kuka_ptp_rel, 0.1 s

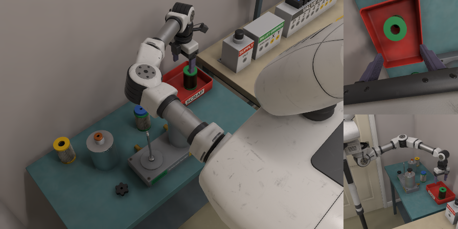R joints -7 101 99 77 77 83 -154, 761 -313 155, 0 0 -100, -100 8 0, 78. Torso joints 669. Base. Camera 63 400 1091, 46 -42 -78, -71 -70 -4

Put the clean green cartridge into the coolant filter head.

PTP_REL {A1 -3.22, A2 0.46, A3 -0.21, A4 2.77, A5 -0.07, A6 -0.35, A7 0.51}
